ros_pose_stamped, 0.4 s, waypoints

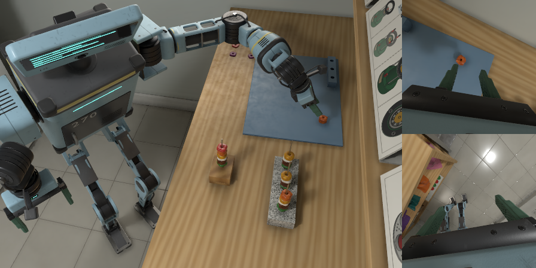R 431 -291 243, 0 0 -100, 0 -100 0, 110. L 558 619 110, 37 44 -82, 77 -64 0, 48. Base. Camera 1048 -246 1055, -53 38 -76, 62 78 -4
right_pose: {position: {x: 0.4312, y: -0.2909, z: 0.2428}, orientation: {x: 1.000, y: 0.000, z: 0.001, w: 0.000}}
right_gripper: {position: 0.1100}
left_pose: {position: {x: 0.5575, y: 0.6188, z: 0.1103}, orientation: {x: -0.864, y: -0.406, z: -0.271, w: 0.126}}
left_gripper: {position: 0.0475}
base: {forward: 0.0000, left: 0.0000, turn_left: 0.000}

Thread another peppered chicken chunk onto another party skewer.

right_pose: {position: {x: 0.4314, y: -0.2909, z: 0.2426}, orientation: {x: 1.000, y: 0.000, z: 0.001, w: 0.000}}
left_pose: {position: {x: 0.5705, y: 0.6676, z: 0.0686}, orientation: {x: -0.851, y: -0.429, z: -0.269, w: 0.137}}
base: {forward: 0.0000, left: 0.0001, turn_left: 0.000}
